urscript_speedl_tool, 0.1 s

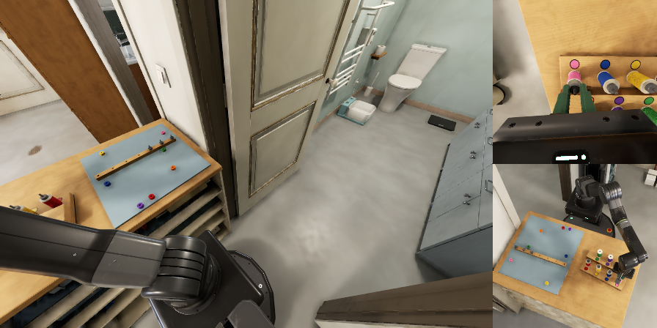R -841 479 167, 0 100 0, 74 0 68, 17. Base. Head -45 48. Camera 576, 0 74 67, 100 0 0

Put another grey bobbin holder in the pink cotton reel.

speedl(in_tool([0.005, -0.007, 0.005, 0.00, 0.00, 0.00]), a=5)
rq_move(254)
set_base([0.000, 0.000, 0.00])
set_head([0.00, 0.00])
